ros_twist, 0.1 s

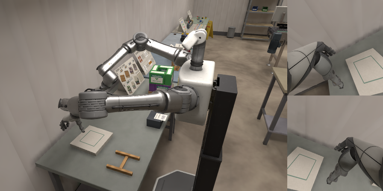R 678 35 255, 1 12 -99, 98 -20 -2, 104, tips 9 -10 133, 25 107 136, 7 113 135, -11 113 132. L 694 284 221, -1 -12 -99, -100 -4 2, 104, tips 9 10 133, 25 -111 135, 6 -112 135, -12 -113 132. Base. Camera -4 982 986, 29 -81 -51, -94 -34 0

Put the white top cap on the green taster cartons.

right_twist: {linear: {x: 0.006, y: 0.002, z: -0.248}, angular: {x: 0.00, y: 0.00, z: 0.00}}
right_gripper: {position: 0.104}
right_thumb: {thumb_x: 0.000, thumb_y: 0.000, thumb_z: 0.000}
right_index: {index_x: 0.000, index_y: 0.000, index_z: 0.000}
right_middle: {middle_x: 0.000, middle_y: 0.000, middle_z: 0.000}
right_ring: {ring_x: 0.000, ring_y: 0.000, ring_z: 0.000}
left_twist: {linear: {x: -0.012, y: -0.003, z: -0.218}, angular: {x: 0.00, y: 0.00, z: 0.00}}
left_gripper: {position: 0.104}
left_thumb: {thumb_x: 0.000, thumb_y: 0.000, thumb_z: 0.000}
left_index: {index_x: 0.000, index_y: 0.000, index_z: 0.000}
left_middle: {middle_x: 0.000, middle_y: 0.000, middle_z: 0.000}
left_ring: {ring_x: 0.000, ring_y: 0.000, ring_z: 0.000}
cmd_vel: {linear: {x: 0.000, y: 0.000}, angular: {z: 0.00}}
